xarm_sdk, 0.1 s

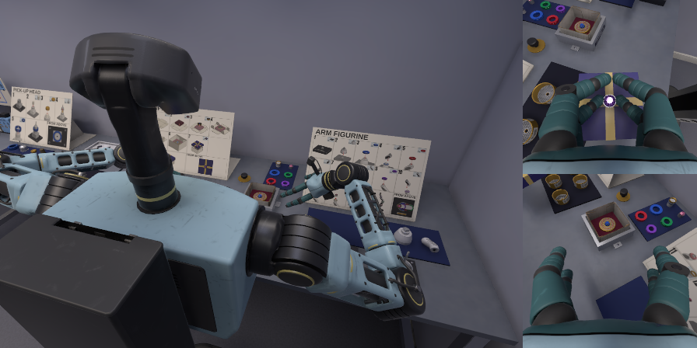R 496 -184 149, 35 66 -66, 89 -46 1, 112, tips 19 -66 131, 19 66 131, -19 66 131, -19 -66 131. L 401 197 138, 22 -72 -66, -95 -30 1, 1, tips 19 11 129, 19 -6 127, -19 -16 130, -19 15 131. Base. Camera -228 -252 720, 79 22 -57, 27 -96 0
right.set_servo_cartesian([495.8, -183.6, 149.3, 179.0, -48.9, 63.3])
right.set_gripper_position(850)
right.move_thumb(18.6, -66.4, 131.2)
right.move_index(18.6, 66.1, 131.0)
right.move_middle(-18.6, 66.0, 131.3)
right.move_ring(-18.6, -66.0, 131.1)
left.set_servo_cartesian([400.8, 196.9, 137.6, 178.9, -48.8, -71.7])
left.set_gripper_position(6)
left.move_thumb(18.6, 11.0, 128.5)
left.move_index(18.6, -6.0, 127.4)
left.move_middle(-18.6, -15.8, 130.4)
left.move_ring(-18.6, 15.5, 130.5)
base.move(0.0, 0.0, 0.0)

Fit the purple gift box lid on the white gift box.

right.set_servo_cartesian([479.7, -208.3, 154.9, 179.9, -49.6, 58.1])
right.set_gripper_position(848)
right.move_index(18.6, 65.6, 130.8)
right.move_middle(-18.6, 65.4, 131.1)
right.move_ring(-18.6, -65.8, 131.0)
left.set_servo_cartesian([434.5, 155.4, 139.4, 179.8, -49.8, -59.4])
left.set_gripper_position(8)
left.move_thumb(18.6, 11.6, 128.8)
left.move_index(18.6, -5.8, 127.3)
left.move_middle(-18.6, -6.9, 127.3)
left.move_ring(-18.6, 6.8, 127.4)
